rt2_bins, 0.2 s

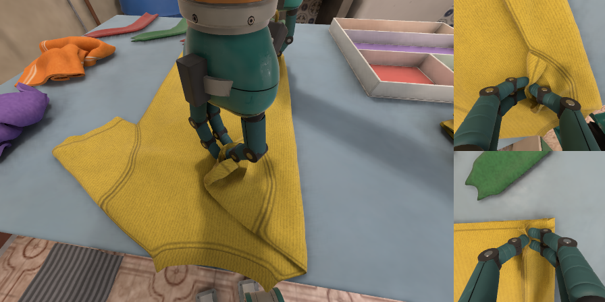R 583 -200 28, 13 -5 -99, -33 -94 1, 0, tips 0 -8 144, 12 6 146, -12 6 146. L 309 -42 27, 0 0 -100, -82 -58 0, 0, tips 0 8 144, 12 -8 145, -12 -8 145. Base. Head -11 54. Camera 179 -15 209, 57 -12 -81, -20 -98 0

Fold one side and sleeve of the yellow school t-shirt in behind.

0 130 132 128 128 128 128 227 128 123 130 128 133 129 128 133 129 133 132 128 128 128 128 220 128 134 129 128 124 128 128 123 129 128 128 128 128 128
